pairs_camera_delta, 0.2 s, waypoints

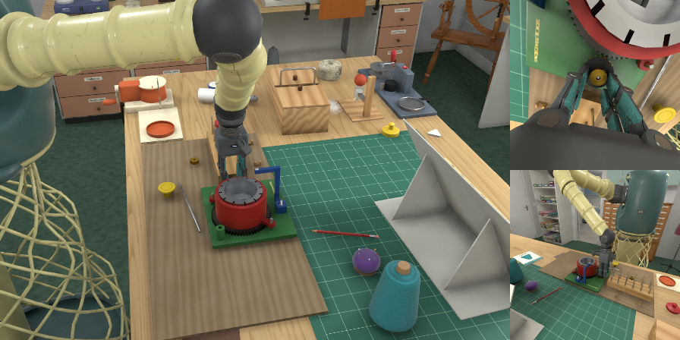R -63 17 1431, 0 81 58, -96 16 -22, 32. Base. Camera 919, 0 -81 -58

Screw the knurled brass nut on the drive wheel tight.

position x=-5 y=+1 z=-2 rotation rx=+0.1 ry=-15.8 rz=-11.4 | base forward=+0 left=+0 turn_left=+0.0
